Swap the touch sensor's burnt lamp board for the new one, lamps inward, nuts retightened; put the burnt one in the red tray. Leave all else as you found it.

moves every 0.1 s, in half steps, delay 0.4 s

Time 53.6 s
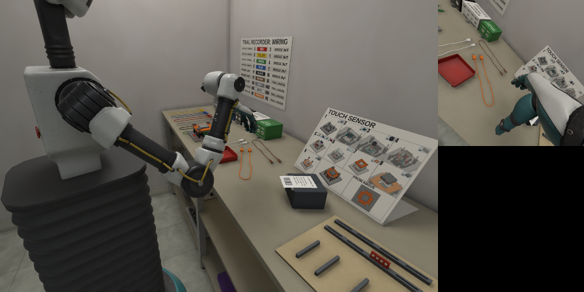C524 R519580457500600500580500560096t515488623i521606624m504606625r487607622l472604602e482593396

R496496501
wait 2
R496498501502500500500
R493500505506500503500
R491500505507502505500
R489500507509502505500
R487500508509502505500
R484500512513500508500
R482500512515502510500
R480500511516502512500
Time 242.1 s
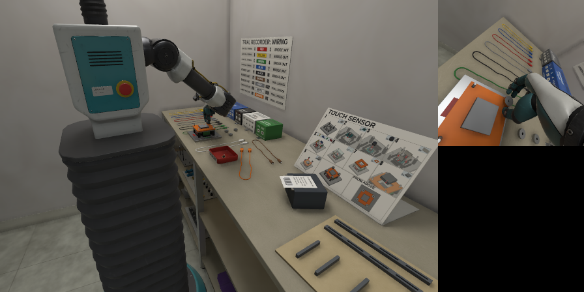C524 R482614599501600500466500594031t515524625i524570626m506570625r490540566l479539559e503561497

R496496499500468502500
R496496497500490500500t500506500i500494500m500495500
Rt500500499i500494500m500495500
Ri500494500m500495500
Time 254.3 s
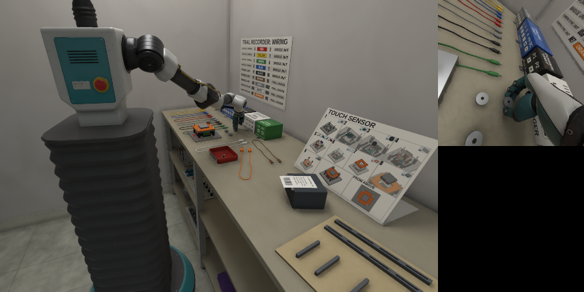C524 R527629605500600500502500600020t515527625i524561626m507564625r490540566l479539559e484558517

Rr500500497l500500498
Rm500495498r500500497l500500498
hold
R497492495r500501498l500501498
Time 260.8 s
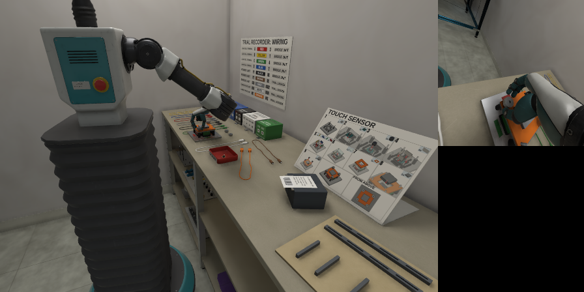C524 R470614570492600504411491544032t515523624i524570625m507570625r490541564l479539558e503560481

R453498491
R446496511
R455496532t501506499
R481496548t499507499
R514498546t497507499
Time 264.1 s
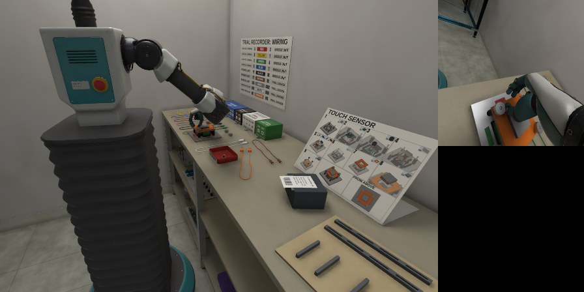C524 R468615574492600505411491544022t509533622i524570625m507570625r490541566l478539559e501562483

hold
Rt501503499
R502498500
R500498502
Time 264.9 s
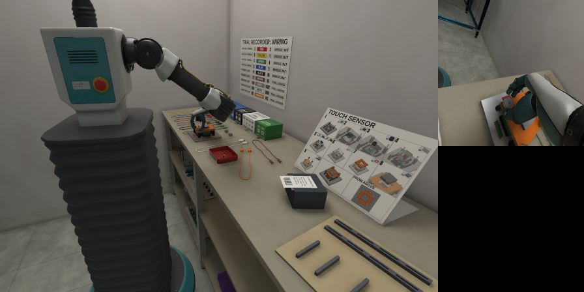C524 R469615570492600504411491544032t515523624i524570625m507570625r490541566l478539559e502561481

R477496491
R458496486
R445498503
R450498527t502506500
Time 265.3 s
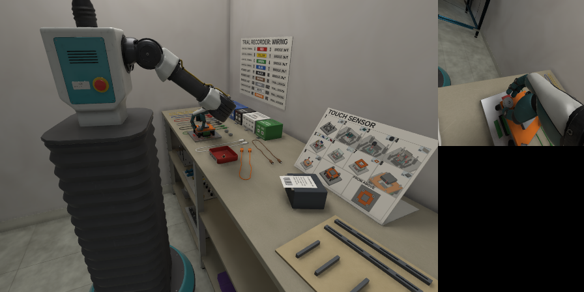C524 R469615571492600504411491544032t515523624i524570625m507570625r490541566l478539559e502561481

R471496547t500508499
R503498549500500500500t497508499
R536498531t494505499
R552500503t494500500
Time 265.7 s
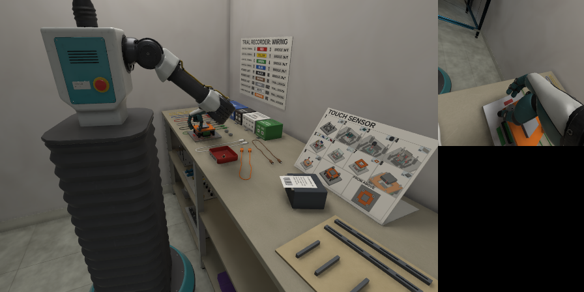C524 R463615570492600504411491544038t517517625i524570625m507570625r490541566l478539559e496568482

R546500472t496497500
R529500453t498493501
R509496461t501493501
R497496479t504495501
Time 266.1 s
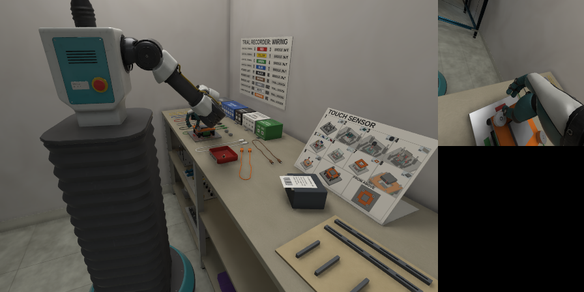C524 R462615577492600504411491545026t517529624i524570625m507570625r490541566l478539559e493569487

Rt503498501
hold
hold
R479498491t501501500
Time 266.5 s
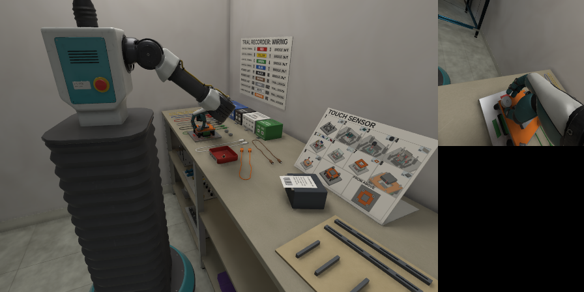C524 R470615571492600504411491544030t512525624i524570625m507570625r490541566l478539559e502562482

R458496486
R445496501t501503499
R450496527t501506499
R473496547t500508499
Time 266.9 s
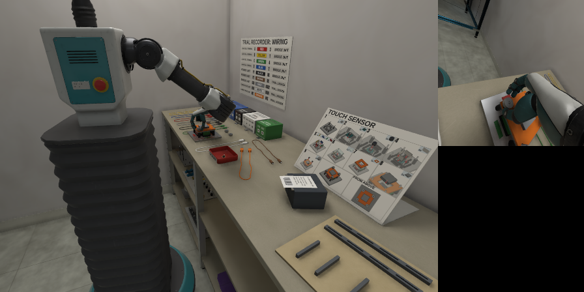C524 R469615571492600504411491544033t514522625i524570625m507570625r490541566l478539559e502562481

R501498551t496511498
R536500533t493508499
R554500505t493501499
R548498472t497497501
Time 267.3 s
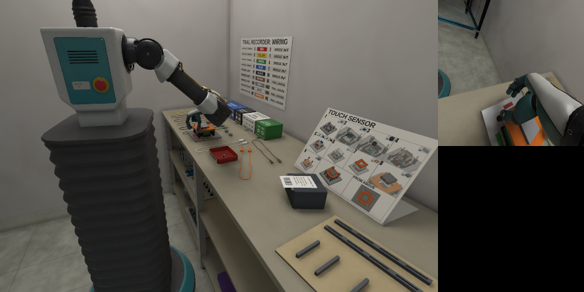C524 R461615571492600504411491545038t520517625i524570625m507570625r490541566l478539559e494569484

R527498453t499493501
R505496460t502493502
Rt504495501
Rt503498501
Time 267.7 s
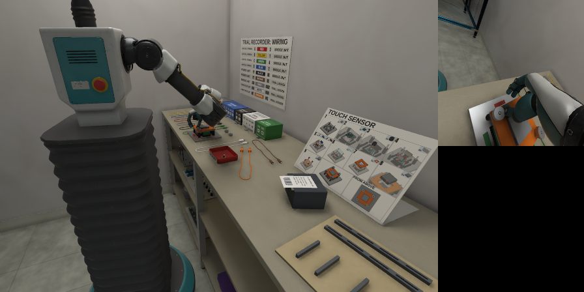C524 R466615577492600504411491544024t514531623i524570625m507570625r490541566l478539559e495567487

Rt501500500
hold
R502498500497500495500
R502496498494500487500
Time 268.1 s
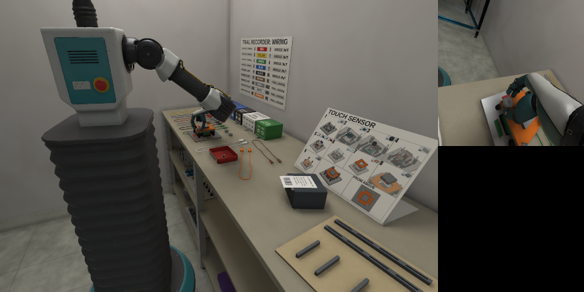C524 R469615570492600504411491544032t514523625i524570625m507570625r490541566l478539559e502561481

R500494498492500485500t500506500i500495500m500495500
R498494498
Rt500505500i500495500m500495500
Rt500505500i500495500m500495500
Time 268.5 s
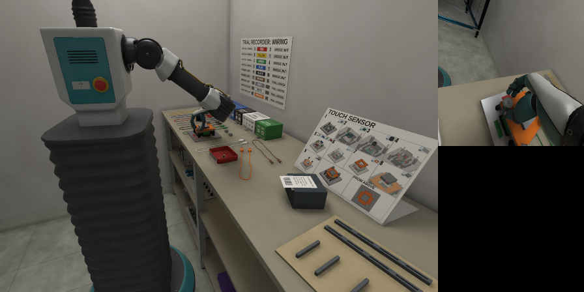C524 R470615570494600503411493545032t515523625i524570625m507570625r490541566l478539559e501562482

Rt500500499i500495500m500495500
Ri500499500m500495500
Rt500505499i499498499m500499499
Rt501510498i499496498m500498498r500500498l501500498
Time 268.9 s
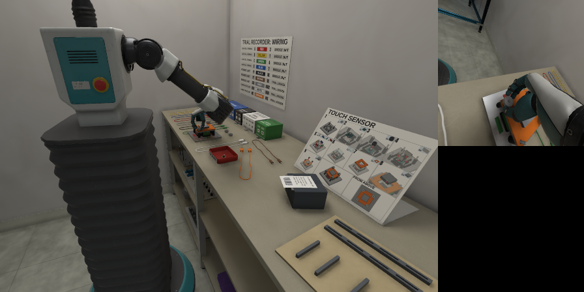C524 R470615570500600500411500545022t515528625i524565625m507566625r490541566l478539559e500564483

R500498500500520498500r500500497
R498498500500554498500t501507499l501500497
R498498498500580500500i499496499r500500497
R496498497502588500500r500500497l500500498
R496498499502588500500t502507498i499495499m499497499l500500498
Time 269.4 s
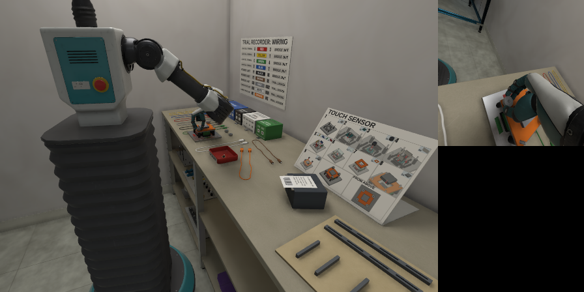C524 R470615570500600500411500545019t515529624i524563625m507563625r490541565l479539559e500564483

R496498501500592500500t502508498i499494499m499496499r500500497l500501498
R496498501500598500500l501501498
R496498501500604498500r500501497l500501498
R496498501500610498500l500501498
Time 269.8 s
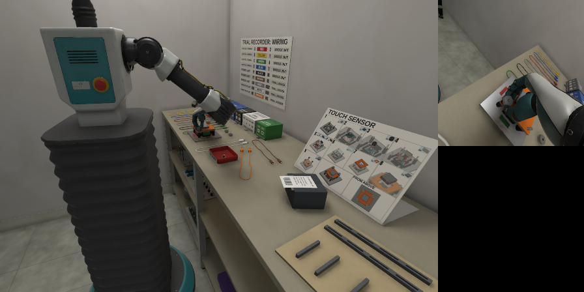C524 R470615570500600500445500584018t514530624i524564625m507563625r490541561l479539555e500566471

R496498501498614498500
R498500502498616500500m500498499r499501499l500501499
R498498502498618500500
R496498501498616498500
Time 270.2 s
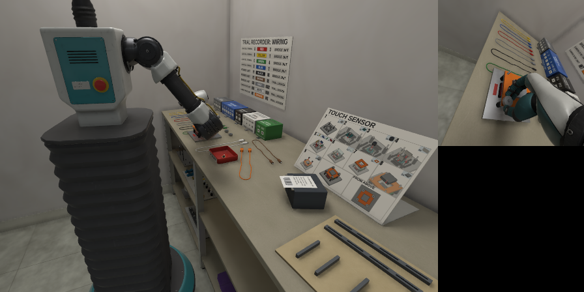C524 R470615570499600500510500599018t514530624i524563626m506562625r491541558l479540553e478583468

R496498501498604498500t502506499i499497499m500499500
R496498501498564498500t500502500i500499500m500499500
Rt500499500i500502500m500501500
Rt501497500i500504500m500504500
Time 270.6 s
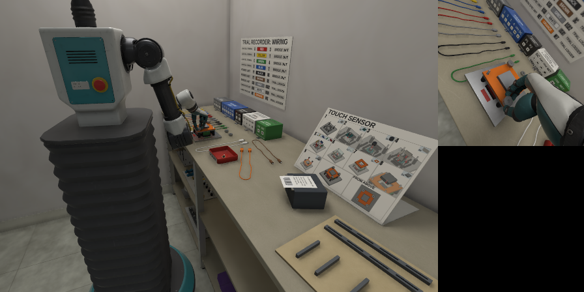C524 R470615570499600501578501562018t514529624i524563626m506562625r490542557l478541551e451591479

Rt502494500i500508500m500507500r500499501l500499501
Ri500506500r500500502l501498503
Rt501497500i500503500r500499506l501497503
Rt501500500l500499505
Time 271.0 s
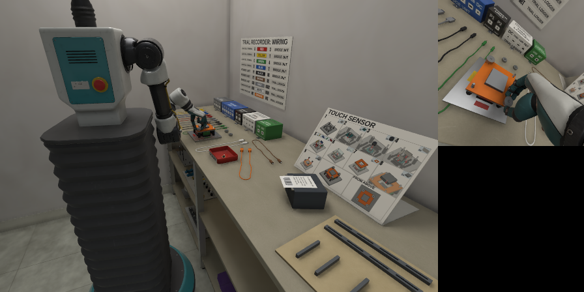C524 R470615570500600501596500529019t513528625i524563626m506562625r490542557l478541551e445590485

R498498500500488500500m500501500r500500503l500500504
R498496500500448500500r500500502
R500494498500410500500r500500502l501500502
R501494496500388500500r500500502
